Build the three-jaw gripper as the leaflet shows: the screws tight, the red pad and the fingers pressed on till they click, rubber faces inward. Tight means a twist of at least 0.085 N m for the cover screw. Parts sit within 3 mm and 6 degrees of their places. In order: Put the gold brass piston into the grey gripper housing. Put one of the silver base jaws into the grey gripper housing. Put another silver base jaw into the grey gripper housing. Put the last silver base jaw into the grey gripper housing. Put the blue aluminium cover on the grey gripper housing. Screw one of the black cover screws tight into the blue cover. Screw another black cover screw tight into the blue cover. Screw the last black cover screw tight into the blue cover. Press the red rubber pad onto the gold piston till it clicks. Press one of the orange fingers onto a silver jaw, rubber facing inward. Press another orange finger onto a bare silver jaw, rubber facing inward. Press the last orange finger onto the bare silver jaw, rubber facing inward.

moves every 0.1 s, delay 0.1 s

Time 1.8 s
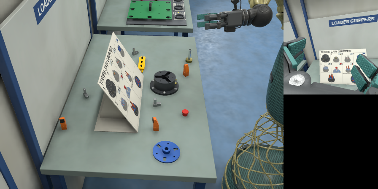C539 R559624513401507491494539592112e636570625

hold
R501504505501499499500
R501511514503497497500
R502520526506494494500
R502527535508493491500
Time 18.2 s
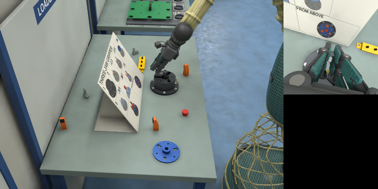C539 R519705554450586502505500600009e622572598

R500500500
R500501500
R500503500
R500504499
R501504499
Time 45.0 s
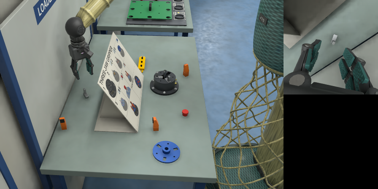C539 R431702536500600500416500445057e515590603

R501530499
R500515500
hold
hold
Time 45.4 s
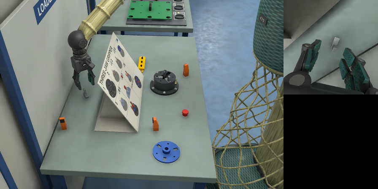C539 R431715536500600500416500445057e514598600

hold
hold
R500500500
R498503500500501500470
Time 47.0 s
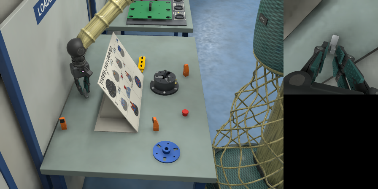C539 R428725537500600500414500449013e514607595

R501500499
hold
hold
hold
R500487500
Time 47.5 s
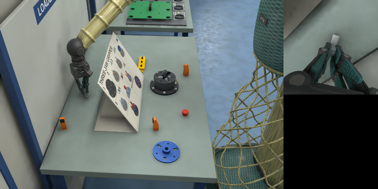C539 R428725537500600500414500449009e514607595

R500473500e500477506
R500458500
R501450500
R500444500
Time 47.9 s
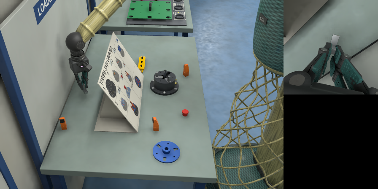C539 R428715537500600500414500449009e514598598

R500443500
R501443500
R501444500
R505443500500501500500
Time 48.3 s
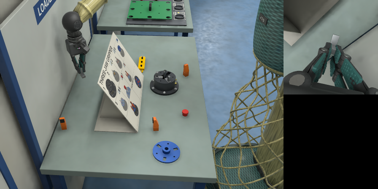C539 R428690537500600500414500449009e515583604

R510445502500503499500
R517448505500505499500e512462517
R525452506500507499500
R534457508500510499500
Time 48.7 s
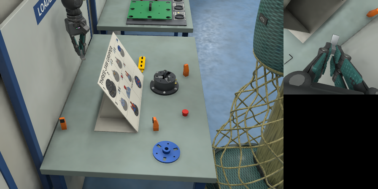C539 R432667538499600500412499452009e520567611

R541463510500512499500
R546471512500513499500
R549477513500514499500
R551483513500515498500
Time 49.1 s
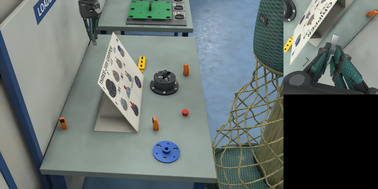C539 R449651542499600500405499468009e529552624

R553487513500515498500
R554490513500515499500
R555494513500516499500
R555497513500516499500
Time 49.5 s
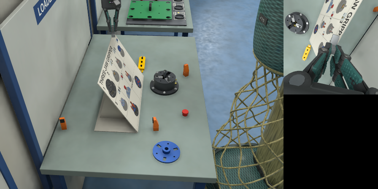C539 R469645548499600500401499487009e540542638

R554501513501516498500
R554505513501516498500
R554508513500515499500
R554511513500515499500
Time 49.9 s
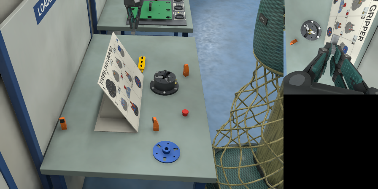C539 R496645555499600500401499514009e550537649

R552514514500515499500
R550520512500514499500
R547525511500513499500
R541531510500512499500
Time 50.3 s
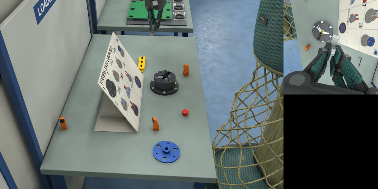C539 R518652561500600500406500535009e558536659

R534535508500510500500
R526538506500508500500
R519539504500505500500
R513541503500503500500
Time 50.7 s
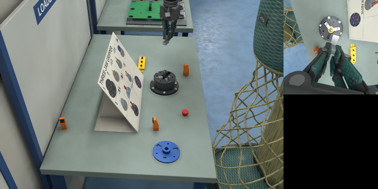C539 R534667565500600500413500550009e558541661

R508542502500502500500
R504543501
R502542500500501500500e479527490
R501537500e482526492
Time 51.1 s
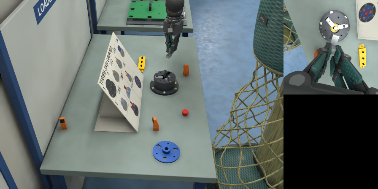C539 R537686566500600500415500553009e548550656

R500529500
R500515500
hold
hold
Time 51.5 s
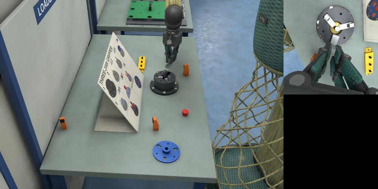C539 R537699566500600500415500553009e542558653

hold
hold
hold
R500509499
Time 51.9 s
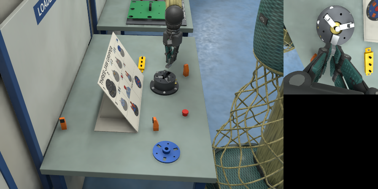C539 R538699566500600500415500553009e542558653

R499519498
R499522498
R498520498
R499512499
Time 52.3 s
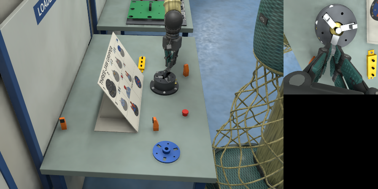C539 R537706565501600500415500553009e539563650

hold
hold
R501499499500501500500
hold
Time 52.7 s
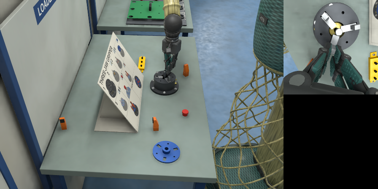C539 R537709565500600500415500553009e538565649

hold
R500501500
R500502500
R500502499
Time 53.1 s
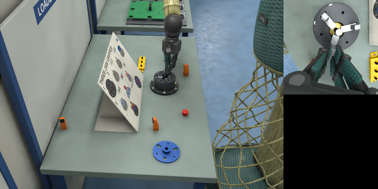C539 R537709565500600500416500554009e537565649

R500502499
R501503500
R501503500
R500504500
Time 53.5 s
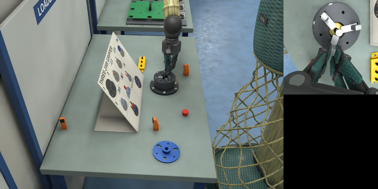C539 R537710565500600500416500554009e537566649

R500505499
R500505499
R500505499
R501505500
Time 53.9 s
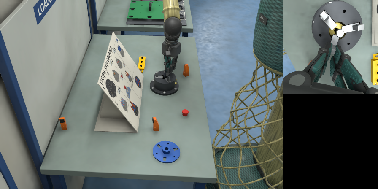C539 R537713565501600500416500554009e536568648

R501504500
R500499500
hold
hold
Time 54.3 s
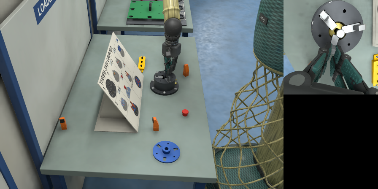C539 R537713565500600500416500554009e536569648

hold
hold
hold
R501500501
hold
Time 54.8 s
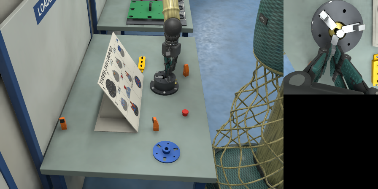C539 R537713565500600500416500554009e536568648

hold
R501500500500501500515
R501500500500501501510
hold
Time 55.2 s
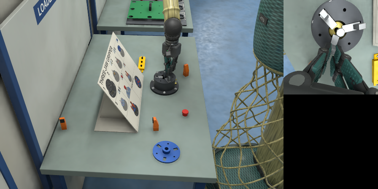C539 R537713565500600500416500555016e536569648

hold
R500498499
R500489499
R500479498500500500540
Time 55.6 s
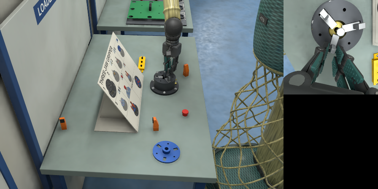C539 R537713565500600500416500555020e536569649

R498477491499500500540
R496481481498500501540
R491489466496501503540
R488496454495502504540
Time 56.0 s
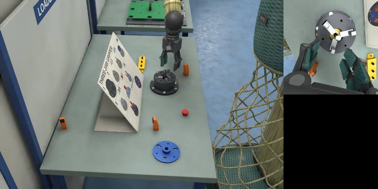C539 R536704559498600497416500555066e538563648

R487499449494502504538
R487499447493502505500e481515472
R487499448493503505500e483517474
R488499448493502505500e483516471
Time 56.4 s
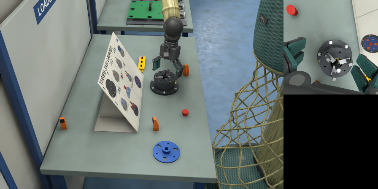C539 R531703537492599489418499558112e529566636

R487499448493502505500e484516471
R486499446493502505500e485518470
R486500447493502505500
R487499448493502506500
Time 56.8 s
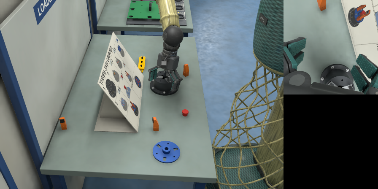C539 R525703514485597480420500560112e522573622

R488499448493502506500
R490501447493502505500
R492503446493502505500
R495505446493503506500
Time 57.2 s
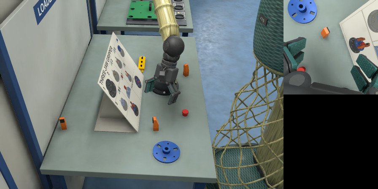C539 R520703491477593472422500563112e516580607

R499508448493503506500
R503511448493502506500
R507513448493502506500
R510514448493502506500
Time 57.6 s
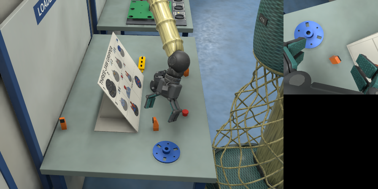C539 R521707468469588464425500566112e513592590

R511514451494502506500
R511515454494502505500
R509518467495501504500
R505519481497501503500
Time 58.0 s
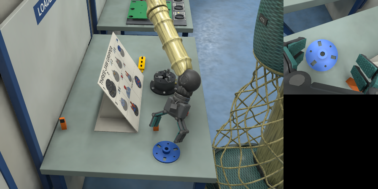C539 R526713447462583458427500568112e513607573

R502512492
hold
hold
R499507499500499501460
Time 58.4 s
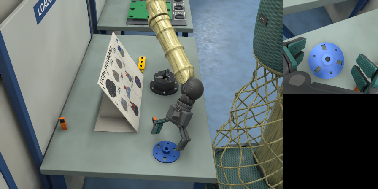C539 R527717444460581457427500569112e514614568

R499514498500499501460
R499516499500500500460
R500514500500500500460
R501509500500500500470
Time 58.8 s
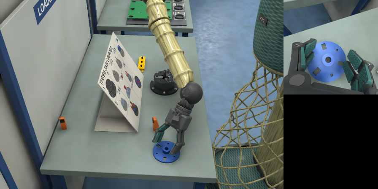C539 R526723443460581457427500568067e515617568

hold
hold
R500500500500499500460
R500500500500499500460
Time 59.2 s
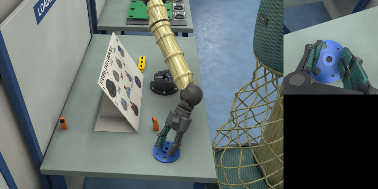C539 R526725443460581457427500568045e515619567

R500499500500500500463
hold
hold
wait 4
R500489500
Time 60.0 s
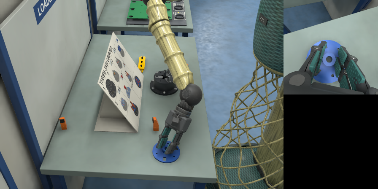C539 R526725443460581457426500568031e515618567

R500478501
R499473504
R500473508500499500500
R498471514500497500500
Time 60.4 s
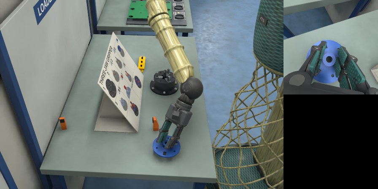C539 R526715445460581457426500568031e514613569

R498473520500496500500
R497475531500494500500
R496479542500492500500
R495482548500492499500
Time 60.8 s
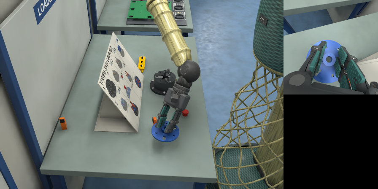C539 R525705453462581454422499563031e513601580

R494485550500491499500
R494486550500491500500
R494487550500491500500
R495488551501491499500
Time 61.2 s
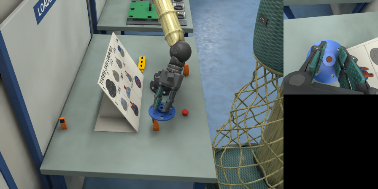C539 R522697478470580449414500551031e515590604

R494490552501491499500
R494492551500491500500
R494493551500490500500
R494495552501490500500
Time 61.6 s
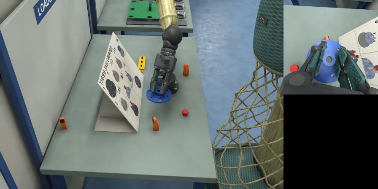C539 R519693500477580445408500538031e523577626

R494497552501491500500
R494499552501491499500
R494500552501490499500
R494501552501491500500
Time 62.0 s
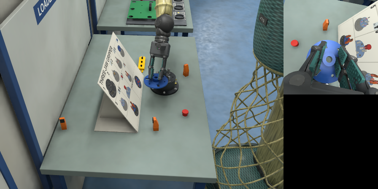C539 R517692523485580442403500524031e533563640

R494502552501491500500
R494503551501491500500
R493502549501491500500
R495502540501493500500
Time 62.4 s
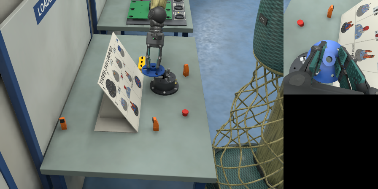C539 R514693545493580441401500511031e540548643

R496502530501495500500
R498501516501497500500
R499500505
hold
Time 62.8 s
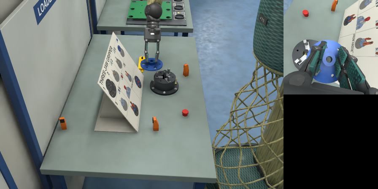C539 R513693556497580441400500505031e543543643

hold
R510500498
R521501495
R531501493501499500500
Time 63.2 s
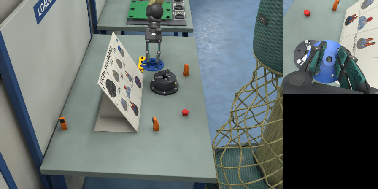C539 R516694556497581441400500504031e543543643

R536502492
R529506493
R518510496
R509508498
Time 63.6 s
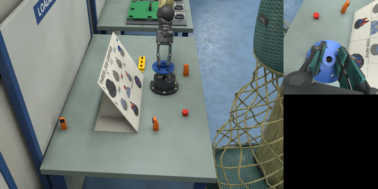C539 R528696553497581442400499504031e545548650

hold
hold
hold
hold
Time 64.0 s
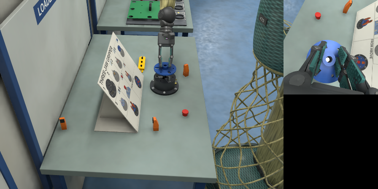C539 R530698553498581442400500503031e545551652

hold
R500501500
R501503500
R501504500
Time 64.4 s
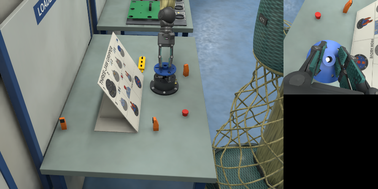C539 R530698553498581442400500504031e544551652

R500503500
R500502500
R500502499
R500503499
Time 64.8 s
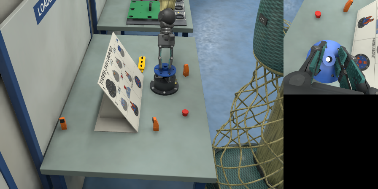C539 R530700553498581442400500504031e544553652

R501504500
R501505500
R500505500
R500505500
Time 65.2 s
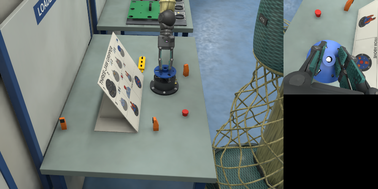C539 R530702553498581442400500504031e543555653

R500505500
R500505500
R500505500
R500505500
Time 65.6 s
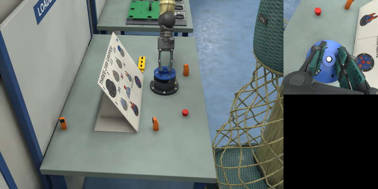C539 R530704553498581442400500503031e543558653

R500504500
R501504499
R501505499
R500505500
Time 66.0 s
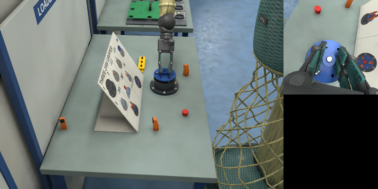C539 R530707553498581442400500504031e542561654

R500505500
R501505500
R501505500
R500504499
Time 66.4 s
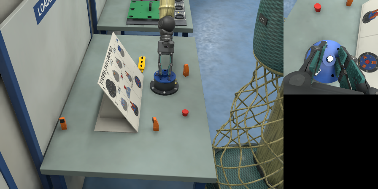C539 R530709553498581442400500504032e542564654

hold
R500499500
hold
hold
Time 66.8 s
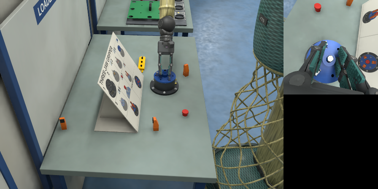C539 R530709553498581442400500504031e542564654

hold
hold
hold
R500500499500500500514
R500500499500500500506
